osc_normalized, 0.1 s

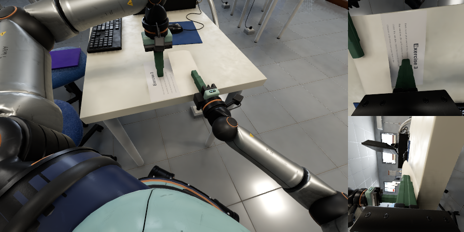R 485 167 755, 70 71 -1, -1 0 -100, 0. L 434 279 753, 1 2 -100, -70 71 0, 0. Camera 100 34 1083, 49 28 -83, 49 -87 0

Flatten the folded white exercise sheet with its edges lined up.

[0.000, 0.000, 0.000, 0.000, 0.000, 0.000, 1.00, 0.000, 0.000, 0.056, 0.000, 0.000, 0.000, 0.99]
